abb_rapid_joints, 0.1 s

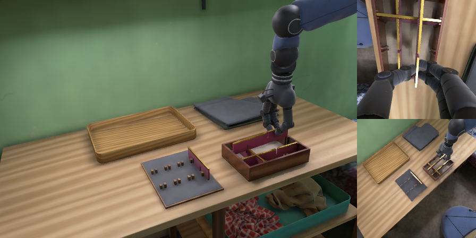R joints 107 23 -114 109 -71 4 165, 727 -56 91, 9 -4 -99, 98 17 9, 0, tips 0 -10 176, 15 11 177, -15 11 177. Torso joints 625. Camera -90 453 579, 89 -19 -43, -23 -97 -6
MoveAbsJ [107.1,23.4,-113.6,109.2,-71.3,3.6,164.5], vmax, fine, tool0;
g_MoveTo 0.0;
Set_thumb [0.0,-10.4,175.6];
Set_index [15.2,11.4,177.5];
Set_middle [-15.2,11.3,177.5];
Set_torso [625.2];

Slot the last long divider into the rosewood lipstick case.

MoveAbsJ [106.2,24.8,-113.2,109.4,-69.8,3.2,163.8], vmax, fine, tool0;
Set_thumb [0.0,5.8,167.5];
Set_index [15.2,-1.9,171.6];
Set_middle [-15.2,-2.8,171.7];
